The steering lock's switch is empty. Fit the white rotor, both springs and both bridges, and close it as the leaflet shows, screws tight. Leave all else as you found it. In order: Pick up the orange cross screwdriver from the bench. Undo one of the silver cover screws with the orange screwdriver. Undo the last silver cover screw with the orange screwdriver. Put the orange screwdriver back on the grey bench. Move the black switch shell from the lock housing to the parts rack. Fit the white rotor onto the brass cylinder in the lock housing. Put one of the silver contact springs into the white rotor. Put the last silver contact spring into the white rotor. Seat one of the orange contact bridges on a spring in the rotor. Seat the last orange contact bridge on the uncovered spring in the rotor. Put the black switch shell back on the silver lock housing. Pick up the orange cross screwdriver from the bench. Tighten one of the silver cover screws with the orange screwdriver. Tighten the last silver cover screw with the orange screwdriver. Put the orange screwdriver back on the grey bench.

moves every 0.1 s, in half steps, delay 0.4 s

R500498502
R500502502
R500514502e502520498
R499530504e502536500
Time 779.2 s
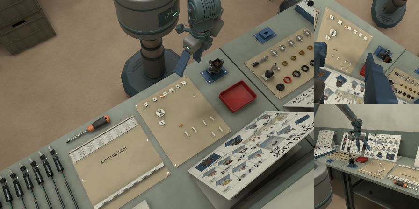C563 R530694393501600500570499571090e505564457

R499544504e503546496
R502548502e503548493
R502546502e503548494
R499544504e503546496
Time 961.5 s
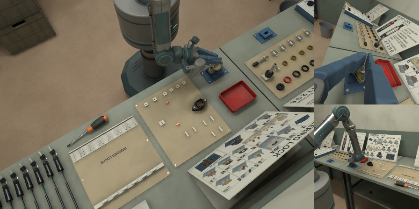C563 R560719410593536508518475405003e495606432

R502506492
R502508492
R501508496
R500506498
R500504500
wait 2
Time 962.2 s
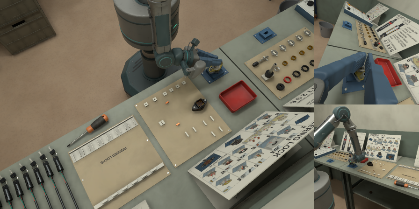C563 R560721408593536509519475405003e495607431

hold
hold
hold
hold
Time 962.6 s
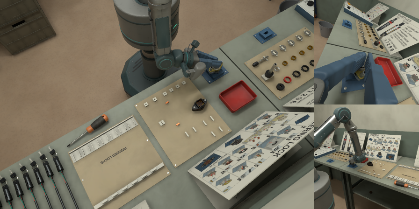C563 R560722407593536508518475405003e496609430

hold
R499498504
R499500504
hold
hold
R500496502
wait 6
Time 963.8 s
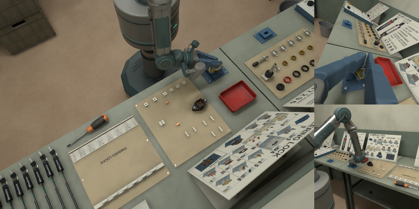C563 R560723407593536508518475405003e495609430

hold
hold
R501498504
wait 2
R500500502
hold
R500500502
R500500502
R500500502
R500500502
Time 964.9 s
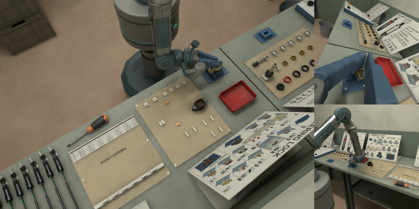C563 R560723408593536508518475405003e496609430

hold
hold
hold
hold
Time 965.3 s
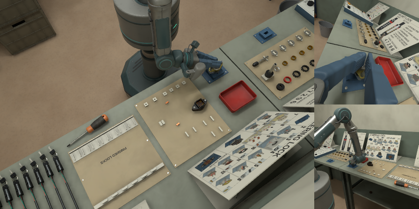C563 R560723408593536508518475405003e496609429

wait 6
R501496504
hold
hold
hold
hold
hold
